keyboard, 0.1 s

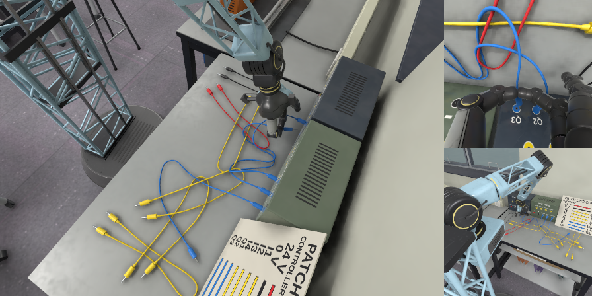R 217 666 428, 38 91 -16, 40 0 92, 0, tips 0 -12 159, 30 94 177, 0 7 161, -30 98 175. Camera 712, 2 89 46, 100 -3 0

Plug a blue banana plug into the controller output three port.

> d1 f1 s2 middle 0 -1 -1 ring 0 -2 1
